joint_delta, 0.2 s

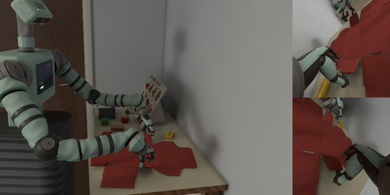R joints 37 33 -29 75 83 -64 -16, 553 -174 40, 6 7 -100, 62 78 10, 31, tips 9 10 91, 13 69 91, 5 37 63. L joints 37 20 -20 72 73 -72 -16, 560 115 39, 7 -7 -99, -59 80 -10, 30, tips 9 -10 91, 13 -69 91, 5 -37 63. Torso joints 332. Base. Camera 529 -1098 610, 1 96 -28, 100 0 3

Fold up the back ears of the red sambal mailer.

R494510506503511501495494t510505497i500500500m500500500 L496509506501513499495495t509497498i500500500m500500500 B500500500
